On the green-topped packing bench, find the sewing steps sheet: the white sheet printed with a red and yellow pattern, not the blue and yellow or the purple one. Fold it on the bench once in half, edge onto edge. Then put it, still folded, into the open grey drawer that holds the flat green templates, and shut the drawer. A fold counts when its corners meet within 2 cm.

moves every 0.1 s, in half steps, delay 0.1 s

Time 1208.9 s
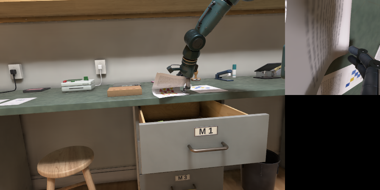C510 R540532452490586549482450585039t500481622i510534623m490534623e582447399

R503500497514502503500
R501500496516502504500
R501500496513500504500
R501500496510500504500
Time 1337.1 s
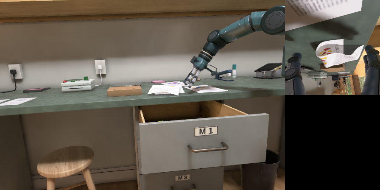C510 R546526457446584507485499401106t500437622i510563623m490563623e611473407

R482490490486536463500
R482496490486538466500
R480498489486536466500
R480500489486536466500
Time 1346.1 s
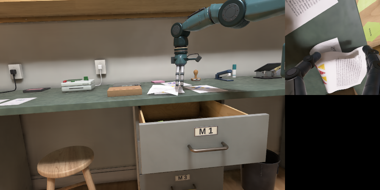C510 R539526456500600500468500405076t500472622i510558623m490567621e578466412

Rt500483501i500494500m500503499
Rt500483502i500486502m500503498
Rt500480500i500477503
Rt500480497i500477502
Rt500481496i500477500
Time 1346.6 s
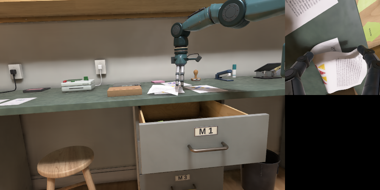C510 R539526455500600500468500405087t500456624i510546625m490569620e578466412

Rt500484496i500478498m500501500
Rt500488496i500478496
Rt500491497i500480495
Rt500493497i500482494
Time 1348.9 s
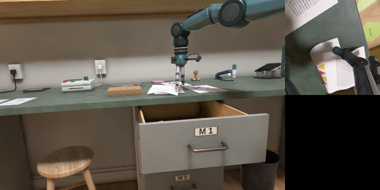C510 R539526456500600500468500405104t500420612i510507623m490570620e578466412

R503520500506508497500
R503524500506508497500
R503526500504506499500
R500526500
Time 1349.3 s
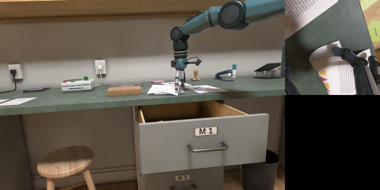C510 R540531456503600503462504407104t500420612i510507623m490570620e578468412

R499522499501500499500
R500516497
R501512499
R503508497
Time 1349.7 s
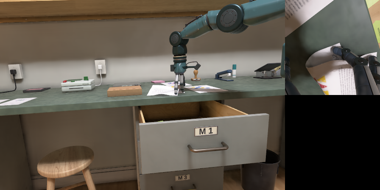C510 R539535456503600504462505408104t500420612i510507623m490570620e576470412

R503506497
hold
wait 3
Rt500500501i500513501m500492503
Rm500493502
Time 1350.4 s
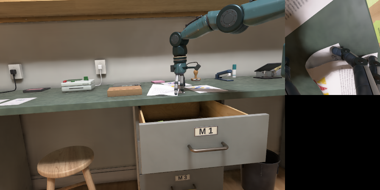C510 R539535456503600504462505408103t500420612i510505622m490570620e576471412

Rt500499500i500514501m500493502
Ri500514502m500491503
Rm500487504
Rm500484505
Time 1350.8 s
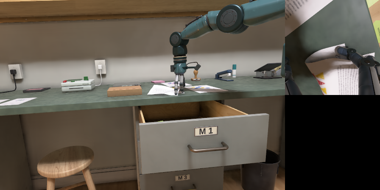C510 R539535456503600504462505408106t500419612i510516622m490566621e576471412

Rt500501500m500482504
Rm500481504
hold
Rm500493502
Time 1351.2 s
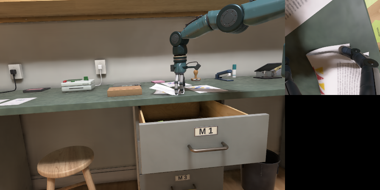C510 R539535456502600503462504408106t500420612i510522623m490558623e576471412

Ri500502500m500498501
Rm500499500
Rm500499500
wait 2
R503504497
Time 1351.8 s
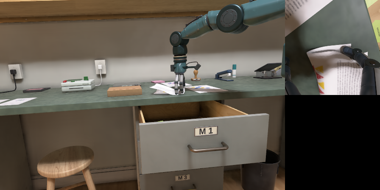C510 R539535456502600503462504408106t500420612i510524623m490557622e576471412

R503500497501500499500
R501494499
R503486497501500501500e503494500
R501482496
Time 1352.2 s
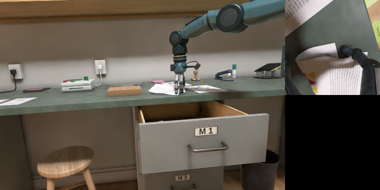C510 R539534456503600503462504408106t500420612i510525623m490556623e576470412

R503484497
R503492497
R503498497
hold
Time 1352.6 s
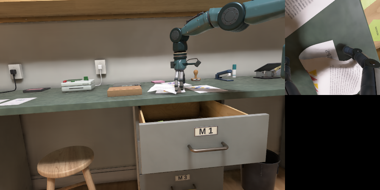C510 R539531456502600504462504408106t500420612i510525623m490556623e577469412

R503500497499500501500
hold
hold
hold
R510474499503520511500t500510506i500506500m500495500
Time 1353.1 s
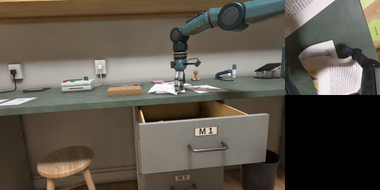C510 R539531456502600503462504408106t500420612i510525623m490556623e577469412

R518452501503542523500t500527510m500487500
R527456502493554524500t500530509m500487500
R525474500482558524500t500524505m500488500
R524488502476558524500t500515501m500487500e544492516
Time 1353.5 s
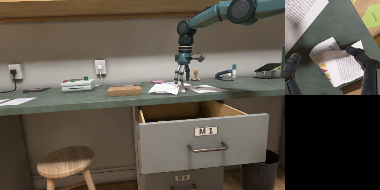C510 R542523456490599504439497421082t500442621i510530623m490546623e587464412

R524492502473558524500t500511500m500488500e547500516
R524496502470558524500t500510500m500495500
R524500499473558527500t500511500m500495500
R524506496484556532500t500506500m500499500
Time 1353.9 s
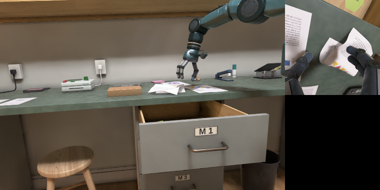C510 R547521457469595492412468465058t500460622i510530623m490533623e600463414

R524506496494554540500t500505500i500494499m500492499
R525508494498554544500i500500501m500498500
R523510494500552542500t500508500i500495500m500495500
R517512494501544535500t500503500i500503500m500502500
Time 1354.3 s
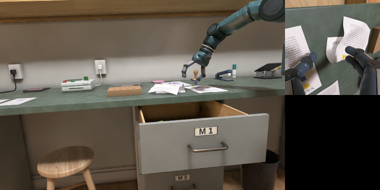C510 R551522457444583504417444499048t500466622i510528623m490529623e614464407

R513510496503534528500i500502500m500502500
R508508497501524521500
R506506497500516514500
R503504497501508507500
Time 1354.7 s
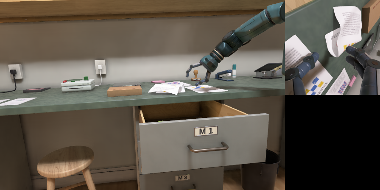C510 R553524456431569522434428520047t500469622i510530623m490530623e622469397

hold
hold
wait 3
R500500500
hold
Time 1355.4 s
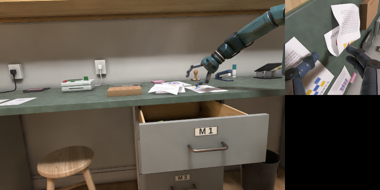C510 R553524456430567525437426522047t500469622i510530623m490530623e623470396

R500502500
hold
hold
Rt500505500
hold
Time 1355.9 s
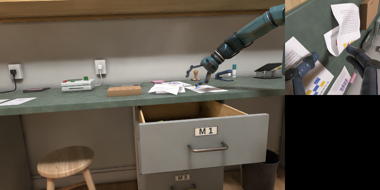C510 R553524456430567525437426522047t500469622i510530623m490530623e623470396

hold
hold
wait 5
R496502501500500503500
R490506504501502507500
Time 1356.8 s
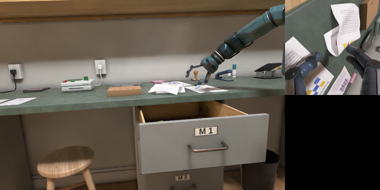C510 R553524456430567525437425522042t500474622i510530623m490530623e623470396

R486510508503504508500
R483512511504504510500
R480512511506504511500
R480512511504504510500
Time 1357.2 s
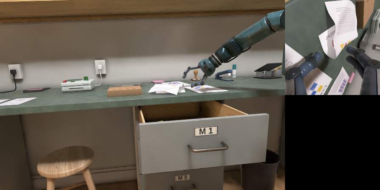C510 R549526459426561528443421521042t500474622i510530623m490531623e622475397

R480510511503504508500
R479508513503504508500
R476506510
R476504507
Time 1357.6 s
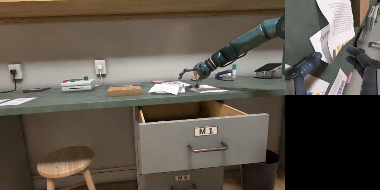C510 R544528462423556531448417521042t500474622i510530623m490531623e620480398

R476504507
R477504508
R480502508
R484502507
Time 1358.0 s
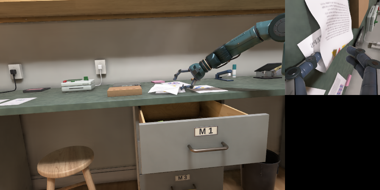C510 R539528464423556531448417521042t500474622i510530623m490531623e615481401

R490500504
R496500501
hold
hold
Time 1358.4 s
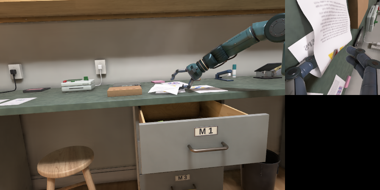C510 R536528465423556531448417521042t500474622i510530623m490531623e613481403

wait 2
R497502500503500503500
R496502501503500506500
R493500501503500508500
R490502501504500510500
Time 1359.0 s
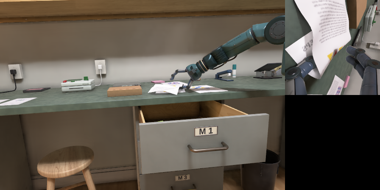C510 R535528465422553532451415520042t500474622i510530623m490531623e613483403

R489502503504500510500e496506504
R490500504
R493498504501500504500
R494494503
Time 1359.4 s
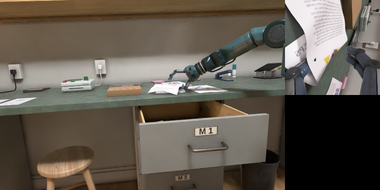C510 R533528466419548533456412518042t500474622i510530623m490531623e612486403

R497490500501500501500
R501488499501500501500
R501488499
R501488499
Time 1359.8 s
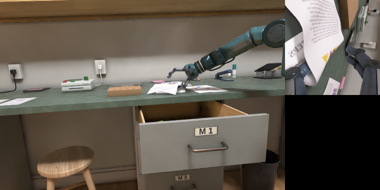C510 R532526467418547533457412518042t500474622i510530623m490531623e612486403

R501490499
R501494499
hold
R501500499
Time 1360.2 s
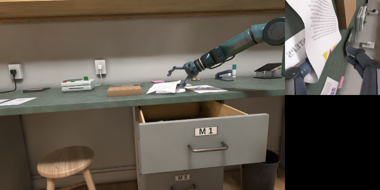C510 R532524467418547533457412518042t500474622i510530623m490531623e612484403

hold
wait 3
R501504499
R501508499
R501512499
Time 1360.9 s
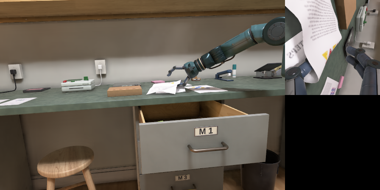C510 R532524467418547533457412518042t500474622i510530623m490531623e612484403

R501516499
R500516497
R500514497
R499508496e497492500
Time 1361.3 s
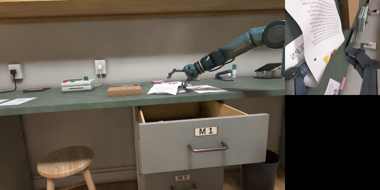C510 R532527466418547533457412518042t500474622i510530623m490531623e612486403

R499504493e496484501
hold
hold
hold
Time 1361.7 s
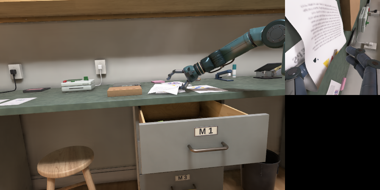C510 R531528466418547533457412518042t500474622i510530623m490531623e611486403

hold
Rt500515500i500486500m500487501
Rt500517500
Rt500517499i500486500m500487500
Rt500510499i500486499m500486499
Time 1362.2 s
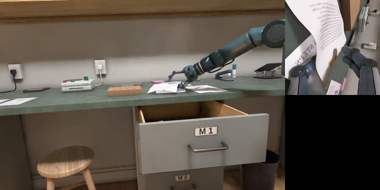C510 R531528466418547533457412518020t500486622i510520623m490521624e611486403

Ri500486498m500485498
Rm500487498
Rm500492498
hold
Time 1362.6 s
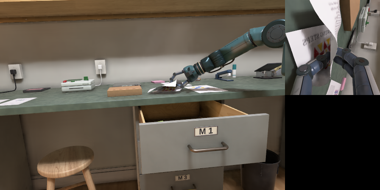C510 R531528466418547533457412518000t500493622i510507622m490507622e611486403

hold
hold
hold
hold
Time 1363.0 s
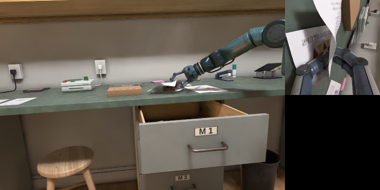C510 R531528466418547533457412518000t500492622i510506622m490506622e611486403

hold
Ri500491493m500490493
hold
hold
Ri500494497
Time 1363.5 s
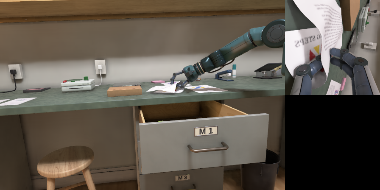C510 R531528466418547533457412518000t500491623i510502618m490501618e611486403

hold
hold
hold
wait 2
Rt500484500i500517506m500518506
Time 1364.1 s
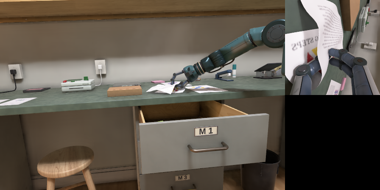C510 R531528466418547533457412518000t500490623i510500618m490500617e611486403

Ri500517505
Ri500517504m500517505
Rt500494499i500515502m500516502
Ri500516500m500515500
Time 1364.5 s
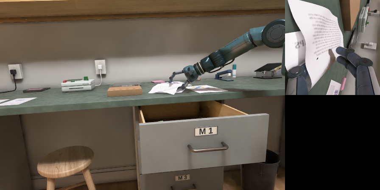C510 R531528466418547533457412518025t500476623i510514622m490515623e611486403

Ri500513500m500512500
Ri500508500
hold
hold
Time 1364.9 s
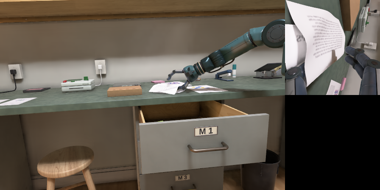C510 R531528466418547533457412518041t500474622i510529623m490529623e611486403

hold
R507504496501502501500
R513504490
R521502485501504501500
R528502483500506500500
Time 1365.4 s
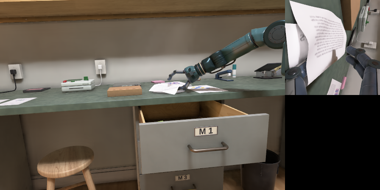C510 R532529465418546534457411518042t500474622i510530623m490530623e613487402

R531500483499508499500
R533500482499508496500
R533500482497506494500
R531498483497506494500
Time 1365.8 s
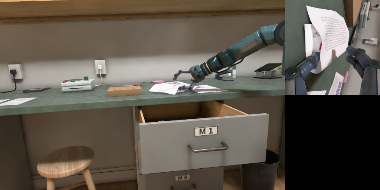C510 R539529461421548539457412521042t500474622i510530623m490530623e617485396

R531500483496508493500
R530496482496506493500
R528492483497504494500
R527488485497500494500
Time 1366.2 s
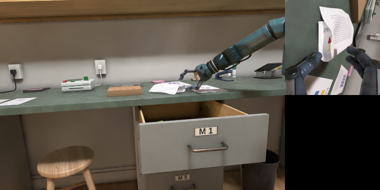C510 R546528458426552541454415525042t500474622i510530623m490530623e620480391

R521488487
R517490492497500497500
hold
hold
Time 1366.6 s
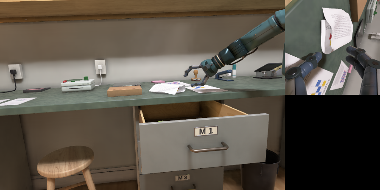C510 R550524455427555541451417527042t500474622i510530623m490530623e622474388

R501512499
hold
Rt500508500i500509500m500509500
Rt500520498i500518500m500518500
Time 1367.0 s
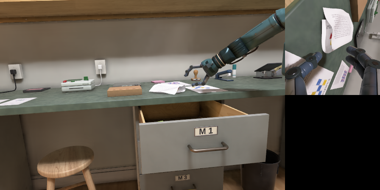C510 R551524455428556540451417527042t500474622i510530623m490530623e622473388

Rt500526491i500515500m500515500
Rt500526488i500512500m500512500
Rt500521488i500508500m500508500
Ri500507500m500507500
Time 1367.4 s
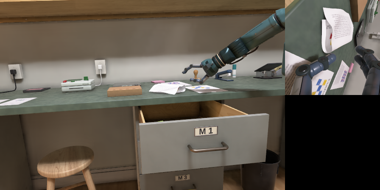C510 R551524455428556540451417527031t500502613i510547624m490547624e623473388

Rt500507496i500507500m500507500
Ri500507500m500506500
Ri500507500m500506500
Rm500505500
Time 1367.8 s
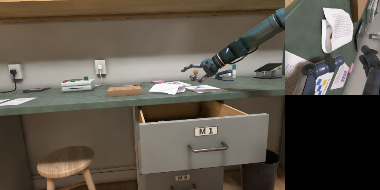C510 R551524455428556540451417527033t500512608i510559624m490559624e622473388

hold
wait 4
R501514499
R501518499
R501518499
